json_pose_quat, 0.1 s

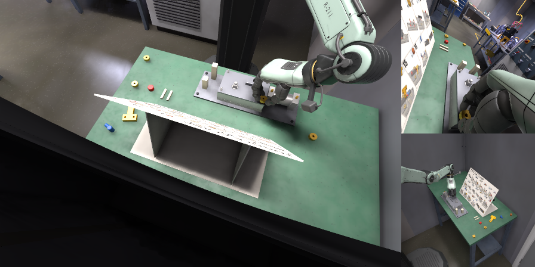R 589 207 900, -1 -2 -100, -47 -88 3, 13, tips 19 39 148, 32 71 150, 8 72 150, -14 52 67. Base. Camera 978 136 1405, -37 -14 -92, -33 94 -1
{"arm": {"position": [0.589, 0.207, 0.900], "rotation": [0.012, 0.971, -0.240, -0.004], "gripper": 0.013, "thumb": [0.019, 0.039, 0.148], "index": [0.032, 0.071, 0.150], "middle": [0.008, 0.072, 0.150], "ring": [-0.014, 0.052, 0.067]}, "base": [0.000, 0.000, 0.000]}

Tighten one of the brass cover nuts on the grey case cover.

{"arm": {"position": [0.588, 0.207, 0.901], "gripper": 0.006, "thumb": [0.019, 0.042, 0.148], "index": [0.031, 0.070, 0.149], "middle": [0.008, 0.071, 0.149]}}
